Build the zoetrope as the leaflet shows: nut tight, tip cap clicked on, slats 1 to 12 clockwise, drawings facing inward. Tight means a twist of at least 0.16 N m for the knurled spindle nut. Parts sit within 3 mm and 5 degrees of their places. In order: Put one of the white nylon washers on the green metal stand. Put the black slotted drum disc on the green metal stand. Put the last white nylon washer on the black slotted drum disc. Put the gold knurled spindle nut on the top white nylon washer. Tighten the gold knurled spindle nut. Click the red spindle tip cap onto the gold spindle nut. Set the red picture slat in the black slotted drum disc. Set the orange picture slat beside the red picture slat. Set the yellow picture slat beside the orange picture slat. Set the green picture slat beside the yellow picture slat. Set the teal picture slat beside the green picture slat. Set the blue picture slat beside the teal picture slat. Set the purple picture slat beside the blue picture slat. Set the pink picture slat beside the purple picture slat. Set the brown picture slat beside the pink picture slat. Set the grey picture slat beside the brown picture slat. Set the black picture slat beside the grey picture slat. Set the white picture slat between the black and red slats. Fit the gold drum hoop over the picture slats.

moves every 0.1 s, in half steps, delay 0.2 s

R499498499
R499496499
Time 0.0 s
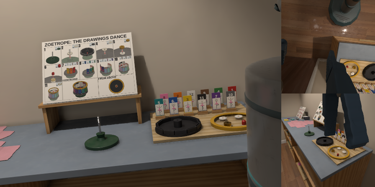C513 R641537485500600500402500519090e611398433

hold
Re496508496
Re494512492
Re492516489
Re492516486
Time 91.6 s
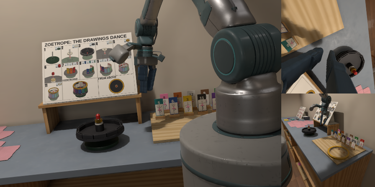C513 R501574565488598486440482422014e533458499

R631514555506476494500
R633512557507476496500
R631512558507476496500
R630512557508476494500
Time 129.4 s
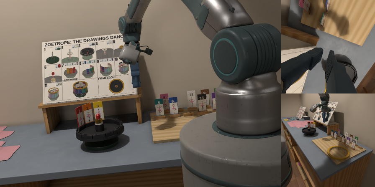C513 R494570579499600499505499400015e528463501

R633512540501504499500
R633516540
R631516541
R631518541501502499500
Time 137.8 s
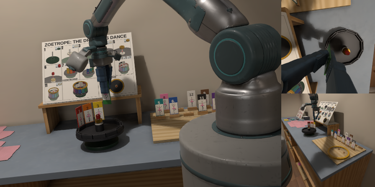C513 R456574561501600500459500409001e506467493

R503532497
R501512499
hold
R501496499
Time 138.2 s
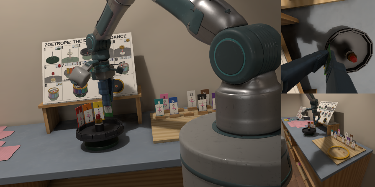C513 R456583561500600500459500409001e505470495

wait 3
R504496499
R507496499
hold
hold
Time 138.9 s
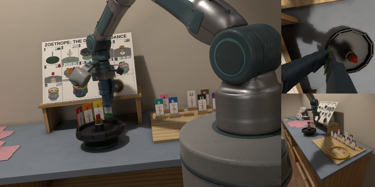C513 R457583561500600500459500409001e505470495

hold
R500502497500502500500
R500506497
R501508499
R501508499
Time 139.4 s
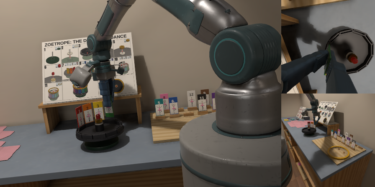C513 R457584561500600500458500409001e505471495

R501512499
R503514497
R503508497
hold
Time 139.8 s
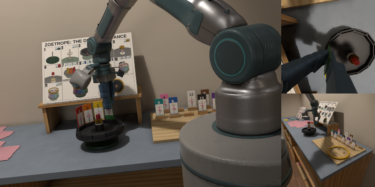C513 R456587561500600500458500409001e504472496

hold
hold
R501504499
R501508499
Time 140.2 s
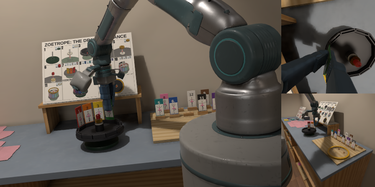C513 R457587561500600500458500409001e504472496

R501510499
R501506499500500500514
R501502499500500500509
hold
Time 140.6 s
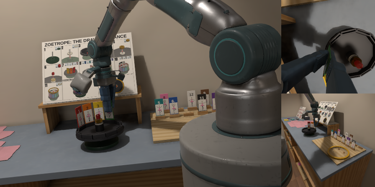C513 R457590561500600500458500409001e504474497

R503496497
hold
hold
R501494499
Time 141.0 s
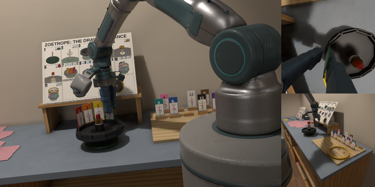C513 R457590561500600500458500409015e504474497

R500482497
R500464494
R500432494
R506408497500498500500
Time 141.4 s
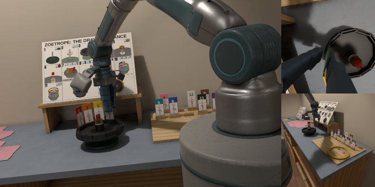C513 R456587561500600500458500409015e504472496

R533402501500490500500
R565418506500484500500
R603456510500480500500
R626492513500480500500
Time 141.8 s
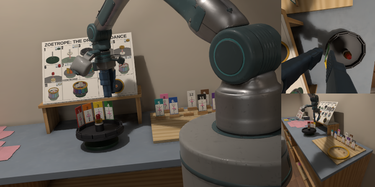C513 R462569562500600500464500407014e511462492

R637514516499482499500
R636518520499482499500
R629524533500480500500
R617532550500478500500
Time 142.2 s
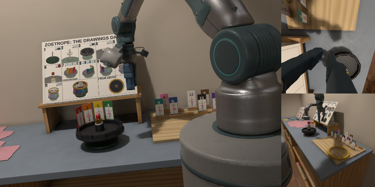C513 R489570566500600500477500403015e524455493

R592542569500480497500
R564548581500480497500
R534544576501484499500
R516536564501488499500
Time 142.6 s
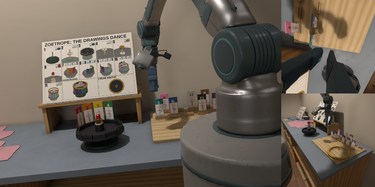C513 R508579579500600499492499400015e532463503

R504522541
R500514525503496500500
R500504511
hold
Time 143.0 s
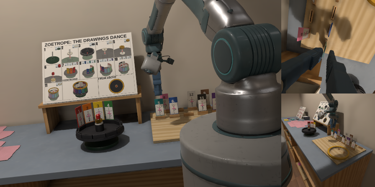C513 R510585589500600499498499400015e532472510

hold
hold
hold
R501514496
R501534496
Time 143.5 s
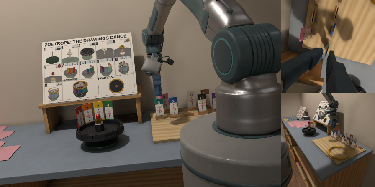C513 R510585590500600500499500400015e532473510

R501558499
R500566503500500500500
R501558501
R501536501
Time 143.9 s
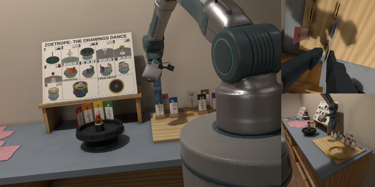C513 R510596590500600500499500400015e531479513

R503514500
hold
hold
R501496499500500500485
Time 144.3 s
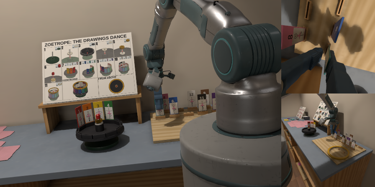C513 R510601590500600500499500400015e531482515

hold
hold
hold
hold
hold
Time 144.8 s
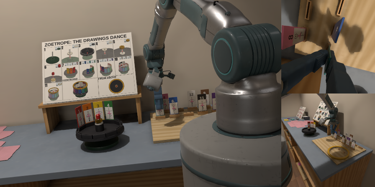C513 R510601591500600500499500400001e531482515

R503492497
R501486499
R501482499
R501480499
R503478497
